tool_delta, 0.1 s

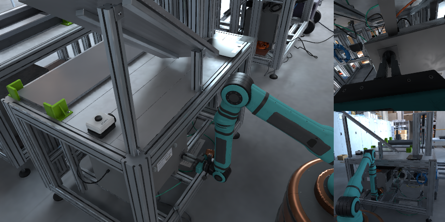R 44 1263 1135, -84 0 55, -55 -2 -84, 10. Camera 1616, -3 63 78, 100 5 0

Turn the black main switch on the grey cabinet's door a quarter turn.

R501501500500500503520
